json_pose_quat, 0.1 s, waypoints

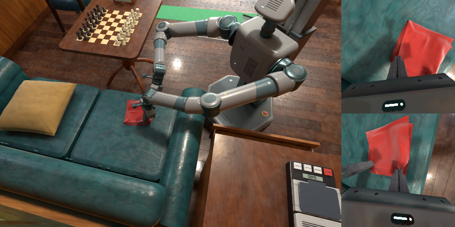R 659 -237 479, 43 17 -89, -64 -64 -43, 2. L 764 -148 481, 25 -8 -97, -7 -100 7, 2. Camera 885 471 1604, -22 -44 -87, -85 52 -5
{"right": {"position": [0.659, -0.237, 0.479], "rotation": [0.170, -0.889, 0.391, -0.164], "gripper": 0.002}, "left": {"position": [0.764, -0.148, 0.481], "rotation": [0.039, 0.991, -0.028, 0.126], "gripper": 0.002}}

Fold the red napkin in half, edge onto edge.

{"right": {"position": [0.656, -0.239, 0.484], "rotation": [0.123, -0.900, 0.391, -0.146], "gripper": 0.000}, "left": {"position": [0.762, -0.150, 0.484], "rotation": [0.040, 0.991, -0.028, 0.128], "gripper": 0.000}}
